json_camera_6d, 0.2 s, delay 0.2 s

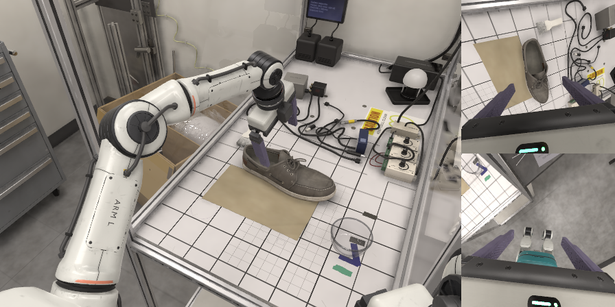R 150 269 346, 2 75 66, 27 63 -72, 128. L 124 -32 934, 23 52 82, 56 -76 33, 128. Camera 770, -2 -75 -66
{"right": {"position": [0.150, 0.269, 0.346], "rotation": [0.963, -0.195, 0.187, 0.269, 0.635, -0.724], "gripper": 0.128}, "left": {"position": [0.124, -0.032, 0.934], "rotation": [-0.799, -0.386, 0.462, 0.558, -0.763, 0.326], "gripper": 0.128}}

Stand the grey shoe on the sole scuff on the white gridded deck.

{"right": {"position": [0.150, 0.268, 0.346], "rotation": [0.963, -0.194, 0.187, 0.269, 0.634, -0.725], "gripper": 0.128}, "left": {"position": [0.139, 0.009, 0.999], "rotation": [-0.799, -0.385, 0.462, 0.557, -0.763, 0.328], "gripper": 0.128}}
